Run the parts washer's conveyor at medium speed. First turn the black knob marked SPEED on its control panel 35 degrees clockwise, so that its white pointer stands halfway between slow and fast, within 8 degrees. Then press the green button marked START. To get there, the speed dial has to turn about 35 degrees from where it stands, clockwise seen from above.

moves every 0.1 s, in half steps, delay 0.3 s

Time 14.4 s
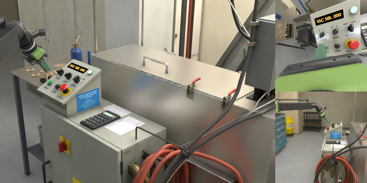C523 R404638631528580553577515438000e387585570

hold
hold
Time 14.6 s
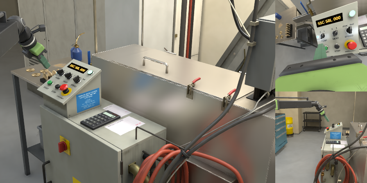C523 R404634631527581553577515437000e387581570

R500500500
hold
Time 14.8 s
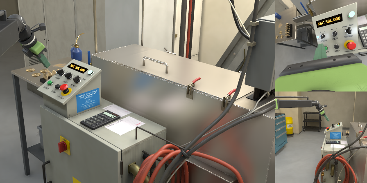C523 R404634631527581552577515437000e388579571

hold
hold
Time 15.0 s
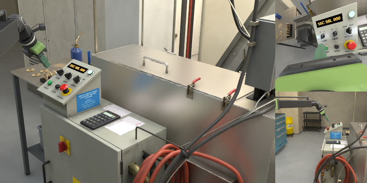C523 R404634631527581552577515437000e388579571

hold
hold
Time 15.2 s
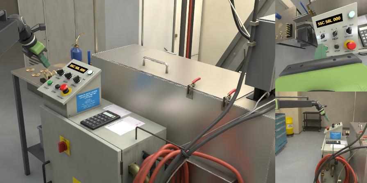C523 R404634631527581552577515437000e388579571

hold
hold
